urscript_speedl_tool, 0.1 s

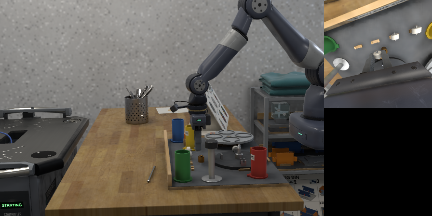R 116 456 1652, 0 100 0, -2 0 100, 23. Base. Camera 534, -1 19 98, 100 3 0

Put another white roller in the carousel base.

speedl(in_tool([-0.134, 0.010, -0.011, 0.00, 0.00, 0.00]), a=5)
rq_move(208)
set_base([0.000, 0.000, 0.00])
